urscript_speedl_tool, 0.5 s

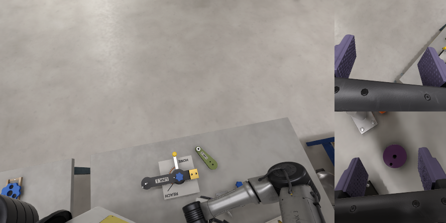R 181 801 -159, 47 88 -7, -15 0 -99, 76. L -381 111 214, 44 62 65, 70 21 -68, 94. Base. Head 20 69. Camera 898, 0 93 36, 100 0 0

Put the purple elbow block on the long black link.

speedl(in_tool([-0.024, 0.003, 0.046, 0.17, 0.04, -0.29]), a=5) # right
rq_move(49) # right
speedl(in_tool([0.000, 0.000, 0.000, 0.00, 0.00, 0.00]), a=5) # left
rq_move(0) # left
set_base([0.000, 0.000, 0.000])
set_head([0.00, 0.00])
